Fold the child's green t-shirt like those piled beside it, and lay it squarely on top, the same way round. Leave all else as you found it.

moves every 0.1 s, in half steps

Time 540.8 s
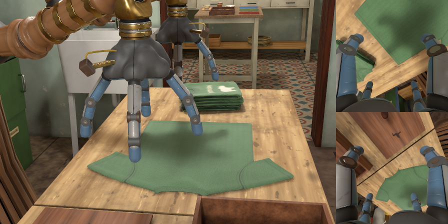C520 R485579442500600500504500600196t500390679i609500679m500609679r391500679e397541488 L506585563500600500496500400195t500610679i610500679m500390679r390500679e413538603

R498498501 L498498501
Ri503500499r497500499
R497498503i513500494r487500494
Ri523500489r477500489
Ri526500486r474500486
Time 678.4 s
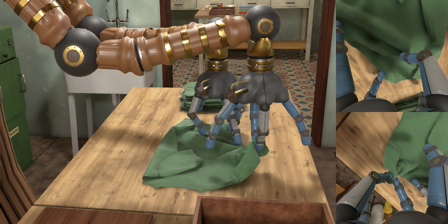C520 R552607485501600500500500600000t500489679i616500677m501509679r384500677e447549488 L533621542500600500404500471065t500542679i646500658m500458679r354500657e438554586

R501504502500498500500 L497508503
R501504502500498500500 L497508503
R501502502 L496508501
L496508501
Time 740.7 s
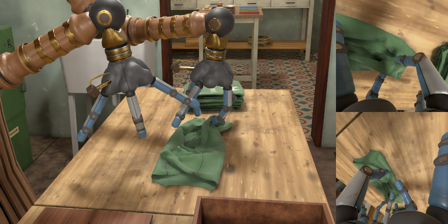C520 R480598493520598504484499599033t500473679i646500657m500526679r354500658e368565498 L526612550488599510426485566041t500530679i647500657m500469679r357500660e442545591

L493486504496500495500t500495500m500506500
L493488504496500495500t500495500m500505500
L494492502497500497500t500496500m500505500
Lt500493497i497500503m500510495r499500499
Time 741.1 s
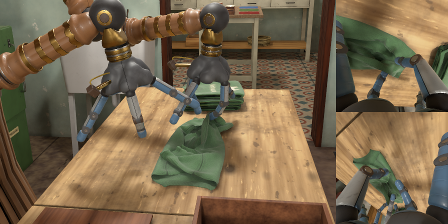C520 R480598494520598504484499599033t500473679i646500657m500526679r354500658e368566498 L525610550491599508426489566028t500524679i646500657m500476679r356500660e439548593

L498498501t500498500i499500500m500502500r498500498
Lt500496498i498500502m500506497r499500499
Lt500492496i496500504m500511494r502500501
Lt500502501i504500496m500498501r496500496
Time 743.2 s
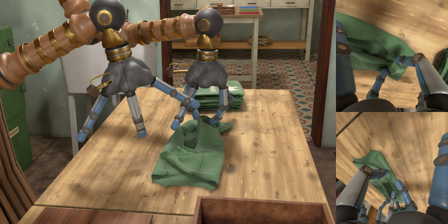C520 R480598493520598504484499599033t500473679i646500657m500526679r354500658e368566498 L525614551496600504423495564037t500529679i645500659m500472679r354500658e434551595

R498498501 L498498501
Lt500497500m500502500
Lt500495500m500504500
Lt500495500m500504500
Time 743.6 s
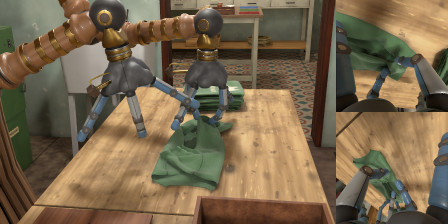C520 R480598493520598504484499599033t500473679i646500657m500526679r354500658e368566498 L525614551496600503423495564031t500525679i645500659m500474679r354500658e434551595

Lt500496500m500505500
Lt500497498i500500499m500505498r501500500
Lt500490495i498500502m500514493r504500504
Lt500497501i502500498m500503501r499500499
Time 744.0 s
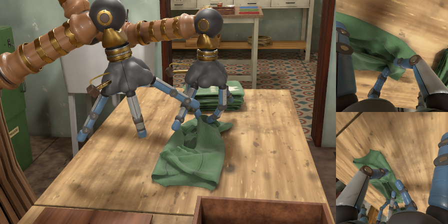C520 R480598493520598504484499599033t500473679i646500657m500526679r354500658e368566498 L525614551496600503423495564018t500519677i642500661m500481676r356500659e434551595

hold
Lt500500503m500498504
Lt500496500m500504500
Lt500494500m500506500
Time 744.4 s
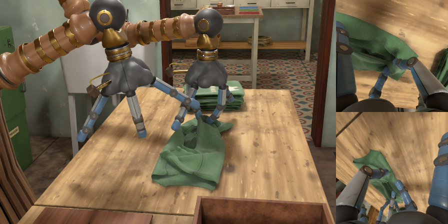C520 R480598493520598504484499599033t500473679i646500657m500526679r354500658e368566498 L525614551496600503423495564012t500516679i643500660m500483679r354500657e434551595

Lt500494500m500506500
Lt500495500m500505500
Lt500494500m500506500
Lt500494500m500506500
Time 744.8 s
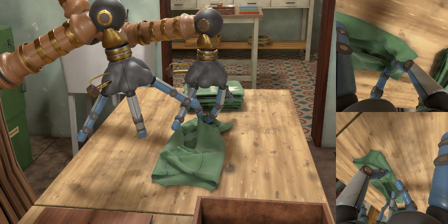C520 R480598493520598504484499599033t500473679i646500657m500526679r354500658e368566498 L525614551496600503423495564001t500509680i643500660m500489680r354500657e434551595

Lt500494500m500507501
Lt500493500m500509500
Lt500488496i502500498m500515493r501500501
Lt500479487i499500501m500532482r507500506
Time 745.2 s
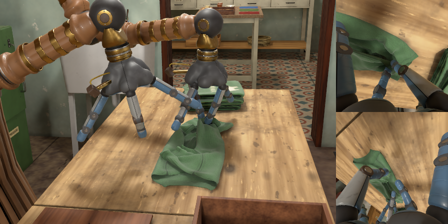C520 R480598493520598504484499599033t500473679i646500657m500526679r354500658e368566498 L525614551496600503423495564000t500507682i643500661m500489684r354500658e434551595

Lt500469479i495500504m500546469
Lt500467478i492500506m500548466r508500506
Lt500467478i492500506r508500506
Li492500506r508500506
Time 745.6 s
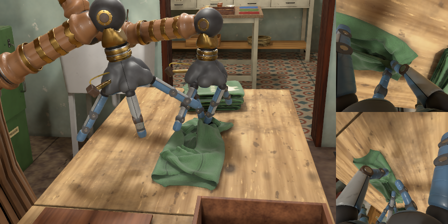C520 R480598494521598504484499599033t500473679i646500657m500526679r354500658e368565498 L525614551496600503423495564000t500507682i634500667m499490684r365500666e434551595

Li492500505m501548465r508500505
Li493500504r508500505
Li496500503r508500505
Li494500503r508500505
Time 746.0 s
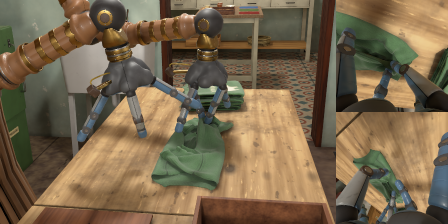C520 R480598493520598504484499599033t500473679i646500657m500526679r354500658e368566498 L525614551496600504423495564000t500507682i628500672m498490684r374500672e434551595

Li496500502r509500505
Li502500499
hold
Lr503500501
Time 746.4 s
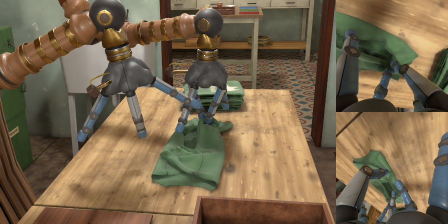C520 R480598493520598504484499599033t500473679i646500657m500526679r354500658e368566498 L525614551496600503423495564000t500505681i625500673m498490684r382500676e434551595

hold
L498498501r502500501
hold
hold
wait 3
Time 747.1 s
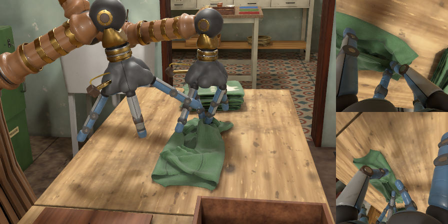C520 R480598493520598504484499599033t500473679i646500657m500526679r354500658e368566498 L525614551496600503423495564000t500505681i627500672m497490684r384500677e434551595

L501490502500498500500
L505482503497496500500
L507478505497494500500
L507478505499494498500
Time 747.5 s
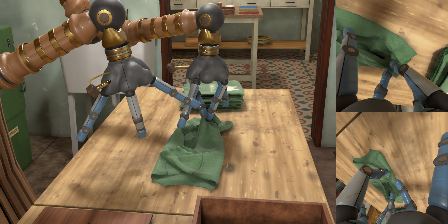C520 R480598493520598504484499599033t500473679i646500657m500526679r354500658e368566498 L526611551496600502421496561000t500505681i627500672m497490684r384500677e435550595

L510476502499492498500
L514474501497492500500
L517474502499492498500
L518474503499490498500
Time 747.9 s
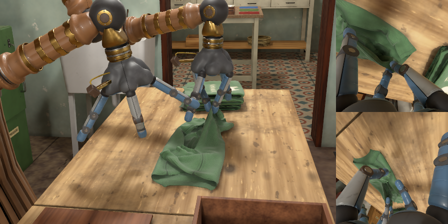C520 R480598493520598504484499599033t500473679i646500657m500526679r354500658e368566498 L530606551497600501417497556000t500505681i627500672m497490684r384500677e438549595

L518474500499490498500
L520476502500492497500
L520478502500492497500
L520480502500492497500
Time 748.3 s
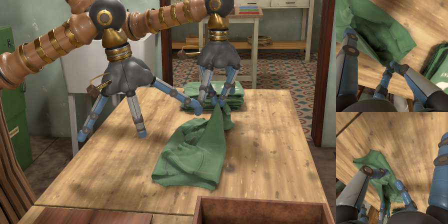C520 R480598493520598504484499599033t500473679i646500657m500526679r354500658e368566498 L535601551499600500414499551000t500505681i627500672m497490684r384500677e441546594

L515484503500492497500
L513486503499494498500
L507490502
hold
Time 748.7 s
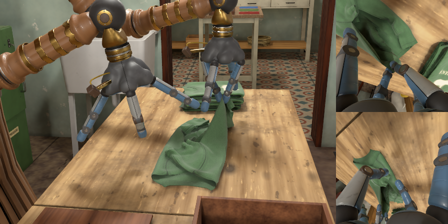C520 R480598493520598504484499599033t500473679i646500657m500526679r354500658e368565498 L538598552499600500412499548000t500505681i627500672m497490684r384500677e443545593

hold
hold
hold
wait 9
L507500499
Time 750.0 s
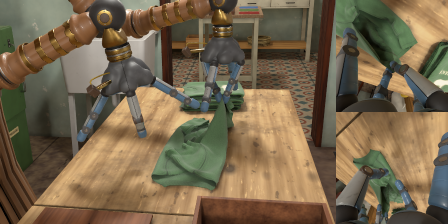C520 R480598493520598504484499599033t500473679i646500657m500526679r354500658e368566498 L537599552499600500412499548000t500505681i627500672m497490684r384500677e443545593

L515502496
L519504492500504500500
L524506491
L526506491500504497500
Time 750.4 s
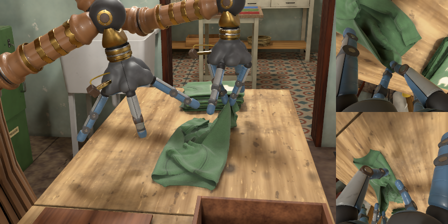C520 R480598493520598504484499599033t500473679i646500657m500526679r354500658e368566498 L543600550499600500413499550000t500505681i627500672m497490684r384500677e448541591

L528506490500504497500
L528508490500506500500
L526510491498506501500
L525512492500506503500
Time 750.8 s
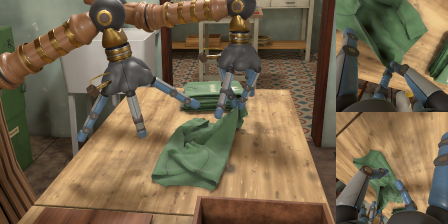C520 R480598493520598504484499599033t500473679i646500657m500526679r354500658e368565498 L549603547498600500416498554000t500505681i627500672m497490684r384500677e454536589

L524514491500506503500
L522514489500504503500
L522514492500504503500
L518514493500504500500
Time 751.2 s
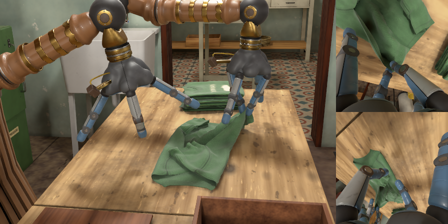C520 R480598493520598504484499599033t500473679i646500657m500526679r354500658e368565498 L555607545495600501418495557000t500505681i627500672m497490684r384500677e462526586

L512512495500504500500
hold
hold
L497500503
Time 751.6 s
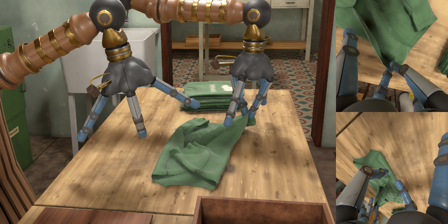C520 R480598493520598504484499599033t500473679i646500657m500526679r354500658e368565498 L556608544495600502419495558000t500505681i627500672m497490684r384500677e464523584

hold
hold
hold
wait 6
L500504503499498498500
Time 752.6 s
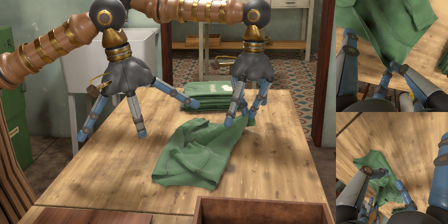C520 R480598493520598504484499599033t500473679i646500657m500526679r354500658e368565498 L556609544495600501418495558000t500505681i627500672m497490684r384500677e464523584

L501510502499494496500
L498512501499492496500
L496510501499492496500
L494504502499488493500
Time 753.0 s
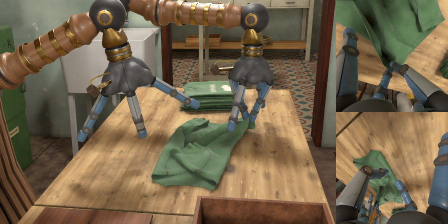C520 R480598493520598504484499599033t500473679i646500657m500526679r354500658e368565498 L557611544497600501415497553000t500505681i627500672m497490684r384500677e463525585

L490498503498486488500
L481494508499486486500
L474490509499486486500
L469490510499484486500
